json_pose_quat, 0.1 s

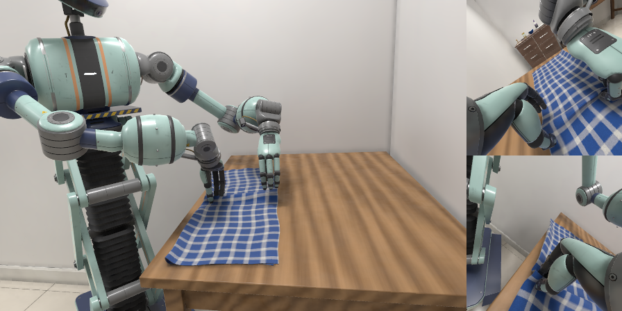R 366 228 766, 0 -1 -100, -76 65 -1, 6, tips 15 29 125, 21 51 126, 4 50 126, -12 49 122. L 470 355 807, 0 -1 -100, -78 63 -1, 54, tips 15 -12 124, 21 -81 126, 4 -81 125, -12 -81 122. Camera 1162 -198 1117, -81 53 -25, 56 83 -8
{"right": {"position": [0.366, 0.228, 0.766], "rotation": [0.000, -0.419, 0.908, -0.004], "gripper": 0.006, "thumb": [0.015, 0.029, 0.125], "index": [0.021, 0.051, 0.126], "middle": [0.004, 0.050, 0.126], "ring": [-0.012, 0.049, 0.122]}, "left": {"position": [0.470, 0.355, 0.807], "rotation": [0.001, 0.430, -0.903, 0.007], "gripper": 0.054, "thumb": [0.015, -0.012, 0.124], "index": [0.021, -0.081, 0.126], "middle": [0.004, -0.081, 0.125], "ring": [-0.012, -0.081, 0.122]}}

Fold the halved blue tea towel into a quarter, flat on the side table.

{"right": {"position": [0.367, 0.227, 0.762], "rotation": [-0.001, -0.419, 0.908, -0.005], "gripper": 0.000, "thumb": [0.018, 0.059, 0.114], "index": [0.019, 0.035, 0.119], "middle": [0.004, 0.044, 0.122], "ring": [-0.012, 0.047, 0.122]}, "left": {"position": [0.471, 0.355, 0.806], "thumb": [0.015, -0.013, 0.125], "ring": [-0.012, -0.082, 0.122]}}
